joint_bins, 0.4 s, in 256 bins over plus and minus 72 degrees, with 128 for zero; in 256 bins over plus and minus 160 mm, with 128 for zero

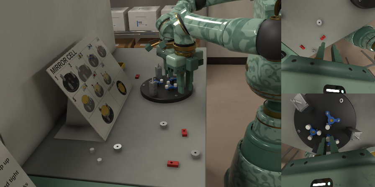R joints 88 3 -96 76 -126 99 2, 471 38 74, 0 0 -100, 66 -75 0, 13. L joints 105 72 -102 123 123 -104 36, 384 327 155, 0 0 -100, -73 -68 0, 22. Torso joints 370. Base. Camera 330 1147 587, 21 -85 -48, -98 -20 -8

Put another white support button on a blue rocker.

126 128 127 127 127 126 129 0 128 128 128 128 128 128 128 50 128 128 128 128
